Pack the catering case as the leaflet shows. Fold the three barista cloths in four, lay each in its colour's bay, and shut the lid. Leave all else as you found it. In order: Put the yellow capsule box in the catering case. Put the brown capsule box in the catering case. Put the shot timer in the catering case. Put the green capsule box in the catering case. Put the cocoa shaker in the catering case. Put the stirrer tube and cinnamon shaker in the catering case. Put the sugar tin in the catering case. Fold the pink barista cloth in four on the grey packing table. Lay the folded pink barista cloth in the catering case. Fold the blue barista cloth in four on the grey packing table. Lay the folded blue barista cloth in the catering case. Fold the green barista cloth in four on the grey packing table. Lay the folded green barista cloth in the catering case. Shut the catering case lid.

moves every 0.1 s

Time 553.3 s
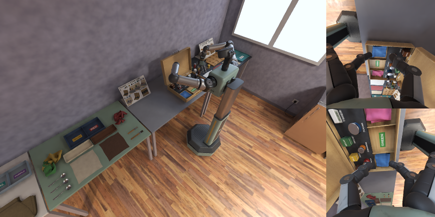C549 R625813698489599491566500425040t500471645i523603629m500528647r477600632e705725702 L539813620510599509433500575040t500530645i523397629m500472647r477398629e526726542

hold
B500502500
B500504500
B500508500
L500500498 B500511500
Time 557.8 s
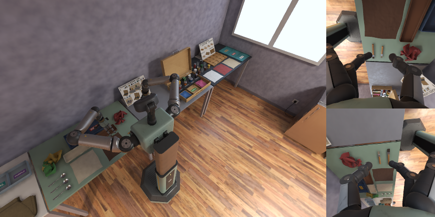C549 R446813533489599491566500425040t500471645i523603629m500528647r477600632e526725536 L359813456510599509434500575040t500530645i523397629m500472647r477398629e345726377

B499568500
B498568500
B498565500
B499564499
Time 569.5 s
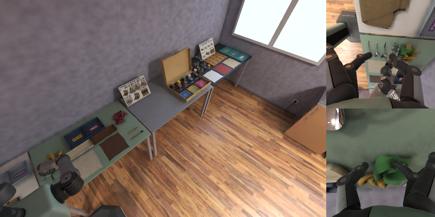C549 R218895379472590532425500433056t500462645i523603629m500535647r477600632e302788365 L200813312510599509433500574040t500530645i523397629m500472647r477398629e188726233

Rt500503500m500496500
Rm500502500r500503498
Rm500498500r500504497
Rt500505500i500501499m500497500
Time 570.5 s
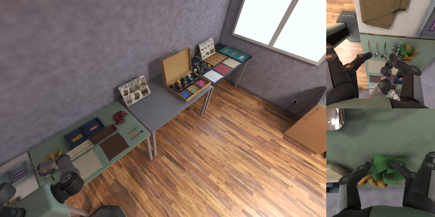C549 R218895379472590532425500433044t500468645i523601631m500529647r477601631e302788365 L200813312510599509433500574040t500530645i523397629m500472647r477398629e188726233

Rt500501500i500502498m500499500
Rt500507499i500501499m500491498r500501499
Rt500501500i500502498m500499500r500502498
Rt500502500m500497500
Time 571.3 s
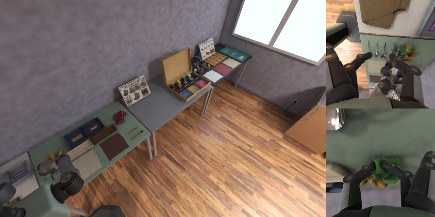C549 R218895379472590532425500433002t500485641i523597634m500504639r477595636e302788365 L200813312510599509433500574040t500530645i523397629m500472647r477398629e188726233

Rt500515495i500493505m500486494r500496503
Ri500493505r500497502
Ri500493504m500486494r500494504
Rt500514494i500494504m500484493r500496503
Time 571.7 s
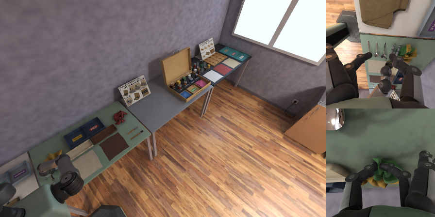C549 R218895379472590532425500433000t500487642i523589640m500504640r477590639e302788365 L200813312510599509433500574040t500530645i523397629m500472647r477398629e188726233

Rt500515494
Ri500496502m500483492r500499501
Rt500516493i500498501r500501499
Rm500482491
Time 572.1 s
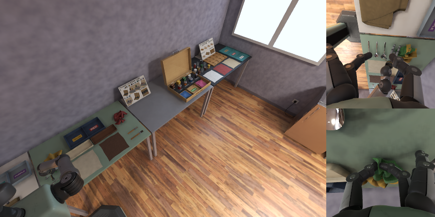C549 R218895379472590532425500433000t500487643i523584643m500504641r477587641e302788365 L200813312510599509433500574040t500530645i523397629m500472647r477398629e188726233

Rt500517492i500498501
Rr500498501
Rm500481490r500496502
R502498499i500498501
R503493498500499500500r500496502
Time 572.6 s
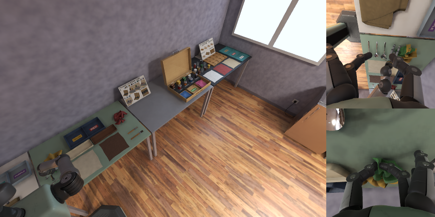C549 R218894379472590532426500433000t500487643i523582644m500503642r477585642e303788365 L200813312510599509433500574040t500530645i523397629m500472647r477398629e188726233

R504487496t500518492r500496502
R507481494500498500500i500499500r500496502
R509476493500497500500
R511472493500497500500t500518491i500499500m500480489r500497501e508484517
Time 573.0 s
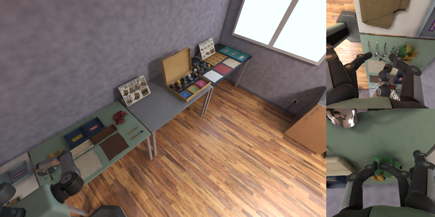C549 R220885377470590531428500431000t500488644i523580644m500504642r477581644e306784371 L200813312510599509433500574040t500530645i523397629m500472647r477398629e188726233

R511472493500498500500i500497501
R510472494500497500500r500498501
R509473494499497499500r500498501
R509473495499496499500
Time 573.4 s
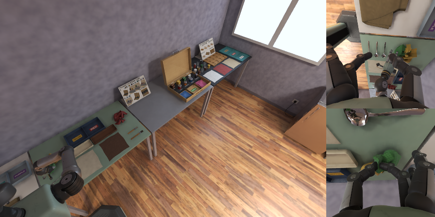C549 R224874374469591529431500427000t500488644i523578645m500504642r477578645e310778378 L200813312510599509433500574040t500530645i523397629m500472647r477398629e188726233

R508471496499495498500
R507472495498495498500
R507473495498496498500
R506475495499496499500e502484506
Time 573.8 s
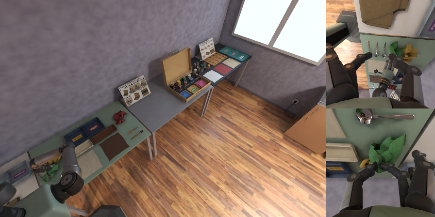C549 R227862372470592525437500423000t500488644i523577645m500504642r477578645e313772382 L200813312510599509433500574040t500530645i523397629m500472647r477398629e188726233

R505478496499496499500
R504484497
R504489497499499499500
R502494499
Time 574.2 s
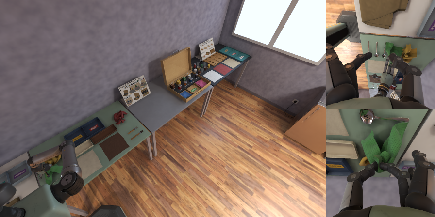C549 R228856371470592523439500421000t500488644i523577645m500504642r477578645e314767384 L200813312510599509433500574040t500530645i523397629m500472647r477398629e188726233

R501497500
hold
hold
hold
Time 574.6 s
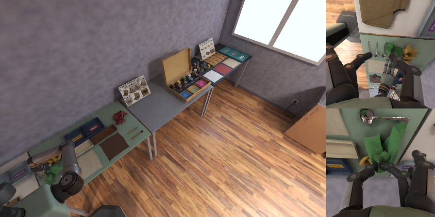C549 R228856371470593523439500421000t500488644i523577645m500504642r477578645e314767384 L200813312510599509433500574040t500530645i523397629m500472647r477398629e188726233

hold
R502499499500499500500
hold
R502499500
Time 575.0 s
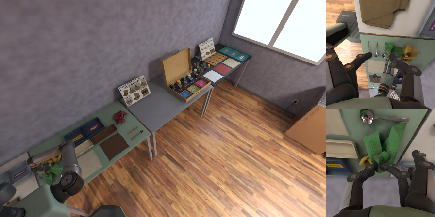C549 R228856371470593523440500420000t500488644i523577645m500504642r477578645e314767384 L200813312510599509433500574040t500530645i523397629m500472647r477398629e188726233

hold
hold
hold
hold
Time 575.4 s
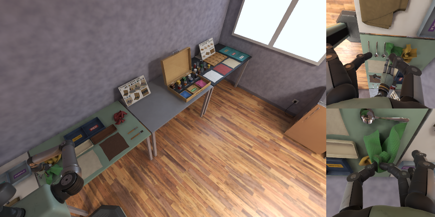C549 R228856371470593523440500420000t500488644i523577645m500504642r477578645e314767384 L200813312510599509433500574040t500530645i523397629m500472647r477398629e188726233

hold
hold
hold
hold
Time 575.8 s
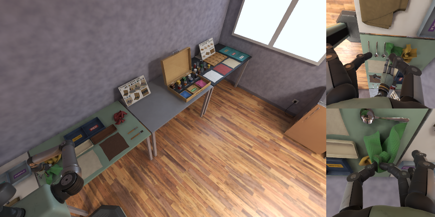C549 R228856371470593523440500420000t500488644i523577645m500504642r477578645e314767384 L200813312510599509433500574040t500530645i523397629m500472647r477398629e188726233

hold
hold
hold
hold
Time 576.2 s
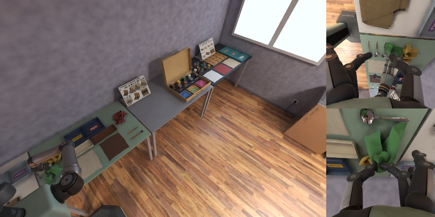C549 R228856371470593523440500420000t500488644i523577645m500504642r477578645e314767384 L200813312510599509433500574040t500530645i523397629m500472647r477398629e188726233

R501491501500499500500
R501482501500498499500
R501474502499497499500
R502469502499496498500
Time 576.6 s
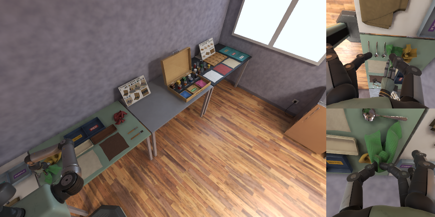C549 R228847371470593521443500418000t500488644i523577645m500504642r477578645e314763385 L200813312510599509433500574040t500530645i523397629m500472647r477398629e188726233

R501465503499495498500
R501465502499495498500e499472503
R501466503498496498500e498463502
R502465503498496498500e499461500
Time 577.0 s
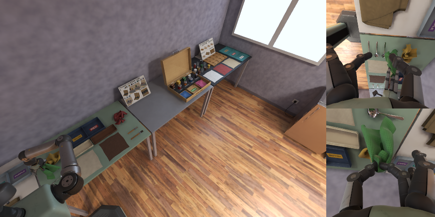C549 R228832373472594517449500414000t500488644i523577645m500504642r477578645e314751387 L200813312510599509433500574040t500530645i523397629m500472647r477398629e188726233

R502465502499495498500e500468499
R502465501499495498500e501471498
R501464501499495498500e500468496
R503465500499495498500e500467494
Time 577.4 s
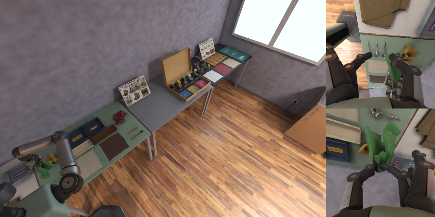C549 R228817373473595514456501410000t500488644i523577645m500504642r477578645e315736386 L200813312510599509433500574040t500530645i523397629m500472647r477398629e188726233

R504465498499495498500e502464493
R506466497499495498500e504464492
R509468496499493498500e506471494
R511469495499491498500e509473495
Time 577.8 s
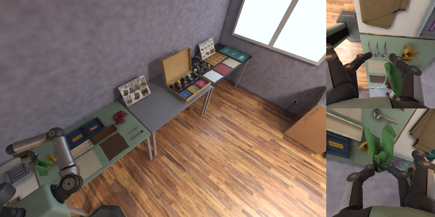C549 R231803372475596510465501406000t500488644i523577645m500504642r477578645e318721384 L200813312510599509433500574040t500530645i523397629m500472647r477398629e188726233

R515470495499491498500e512473494
R518471494499491498500e514477496
R519471494499491498500
R518470494499491498500
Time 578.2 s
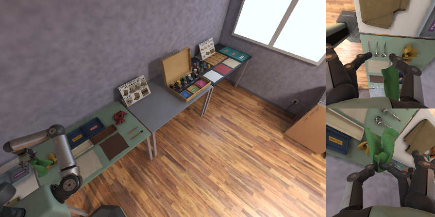C549 R238790369477597506478501402000t500488644i523577645m500504642r477578645e325710382 L200813312510599509433500574040t500530645i523397629m500472647r477398629e188726233

R516474495499492498500e512482494
R514478495499494498500e510479491
R511483496500495498500e507485493
R508488497500497499500e504492497
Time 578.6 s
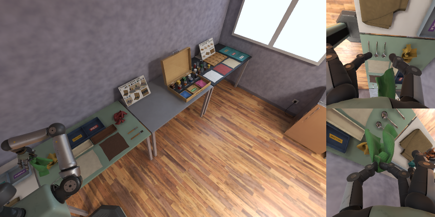C549 R243782367479598503487501401000t500488644i523577645m500504642r477578645e330703380 L200813312510599509433500574040t500530645i523397629m500472647r477398629e188726233

R505494498
R503497500
hold
hold
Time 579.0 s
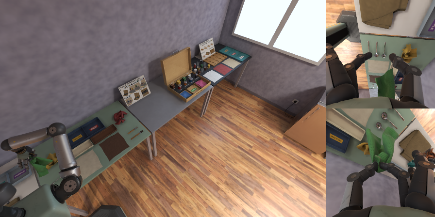C549 R243781367479598503487500401000t500488644i523577645m500504642r477578645e331702380 L200813312510599509433500574040t500530645i523397629m500472647r477398629e188726233

hold
hold
hold
hold
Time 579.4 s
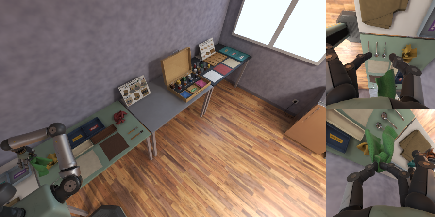C549 R243781367479598503487500401000t500488644i523577645m500504642r477578645e331702380 L200813312510599509433500574040t500530645i523397629m500472647r477398629e188726233

hold
hold
hold
hold
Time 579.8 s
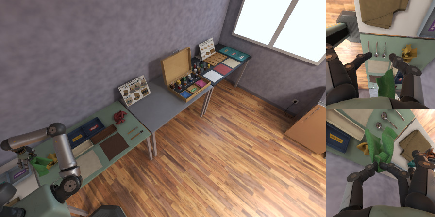C549 R243781367479598503487500401000t500488644i523577645m500504642r477578645e331702380 L200813312510599509433500574040t500530645i523397629m500472647r477398629e188726233

hold
hold
hold
hold
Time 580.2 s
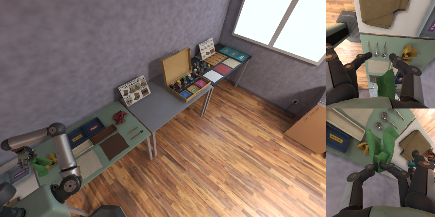C549 R243781367479598503487500401000t500488644i523577645m500504642r477578645e331702380 L200813312510599509433500574040t500530645i523397629m500472647r477398629e188726233

hold
hold
hold
hold
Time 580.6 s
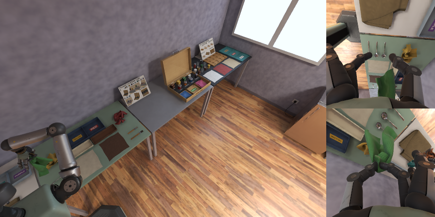C549 R243781367479598503487500401000t500488644i523577645m500504642r477578645e331702380 L200813312510599509433500574040t500530645i523397629m500472647r477398629e188726233

hold
hold
hold
hold
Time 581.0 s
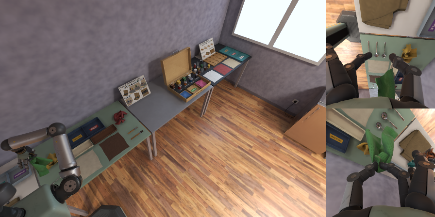C549 R243781367479598503487500401000t500488644i523577645m500504642r477578645e331702380 L200813312510599509433500574040t500530645i523397629m500472647r477398629e188726233

hold
B500497500
B500494500
B500490500
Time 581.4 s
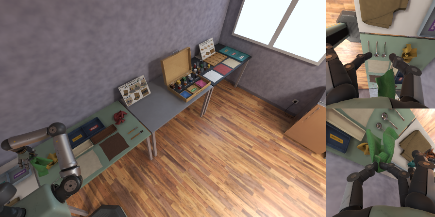C549 R244781368479598503487501401000t500488644i523577645m500504642r477578645e332702381 L201813313510599510433500574040t500530645i523397629m500472647r477398629e189726234

B500487500
B500483500
B499480499
B499477499
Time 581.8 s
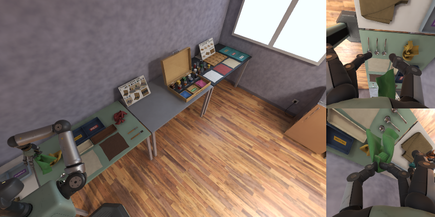C549 R250781374479598503487500401000t500488644i523577645m500504642r477578645e338702385 L207813318510599509433500574040t500530645i523397629m500472647r477398629e194726239

R502499499 B500475500
B500471500
B499467499
B499465499
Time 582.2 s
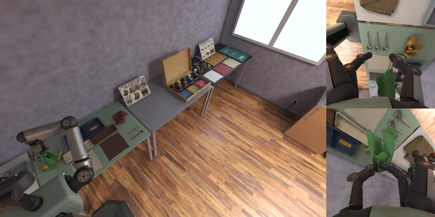C549 R260781382479598503487501401000t500488644i523577645m500504642r477578645e347702393 L217813327510599510433500574040t500530645i523397629m500472647r477398629e204726247

B500462500
B500459500
B499455499
B499453499
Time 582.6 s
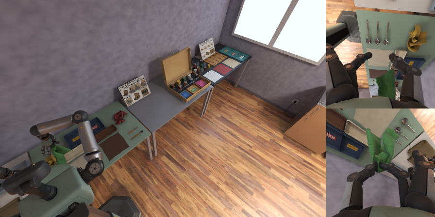C549 R275781395479598503487500401000t500488644i523577645m500504642r477578645e361702405 L231813340510599509433500574040t500530645i523397629m500472647r477398629e217726260

B499451499
B499449499
B499445499
B500444499
